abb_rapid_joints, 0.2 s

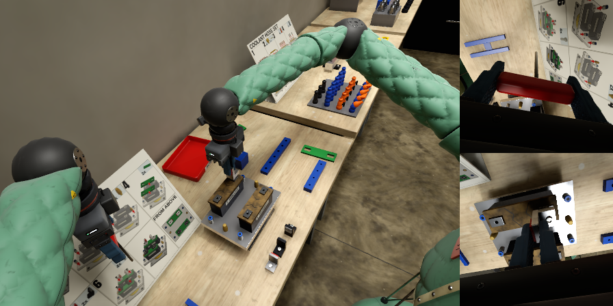R joints 109 27 -94 105 -73 90 -102, 698 23 192, 0 0 -100, -1 -100 0, 10. L joints 135 51 -123 99 -63 90 105, 755 349 279, 0 0 -100, 91 -42 0, 83. Torso joints 480. Base. Camera 376 408 738, 45 -56 -70, -83 -54 -11
T_ROB_R: MoveAbsJ [109.5,27.4,-94.1,105.1,-72.7,89.9,-102.5], vmax, fine, tool0;
T_ROB_R: g_MoveTo 9.8;
T_ROB_L: MoveAbsJ [135.2,51.1,-122.9,99.3,-63.4,90.1,105.4], vmax, fine, tool0;
T_ROB_L: g_MoveTo 83.1;
Set_torso [480.5];
Set_base [0.0,0.0,0.0];

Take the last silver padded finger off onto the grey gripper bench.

T_ROB_R: MoveAbsJ [109.7,27.7,-94.0,105.9,-72.5,90.0,-101.9], vmax, fine, tool0;
T_ROB_R: g_MoveTo 0.0;
T_ROB_L: g_MoveTo 60.1;
Set_base [0.0,0.1,0.0];
